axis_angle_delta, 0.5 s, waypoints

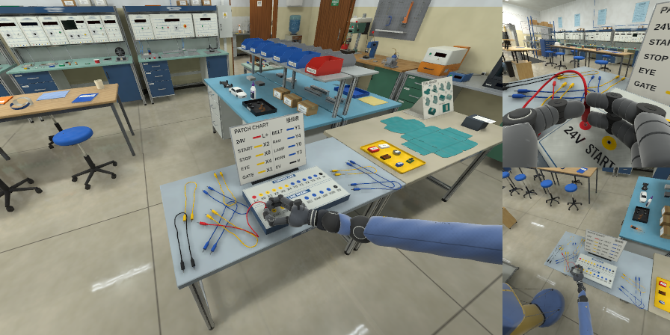R 703 -124 84, 48 86 -18, 87 -49 -1, 2, tips 0 -14 160, 15 9 161, -15 13 162. Base. Head -5 38. Camera 141 -15 753, 78 -7 -62, -9 -100 0

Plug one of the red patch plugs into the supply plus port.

position: 0.0 0.0 -0.3; rotation: -0.67 0.26 -0.69 0.1; gripper: 0.0; thumb: 0.0 1.6 -1.1; index: 0.0 -1.3 -0.8; middle: 0.0 -1.5 -0.9
base: 0.0 0.0 0.0
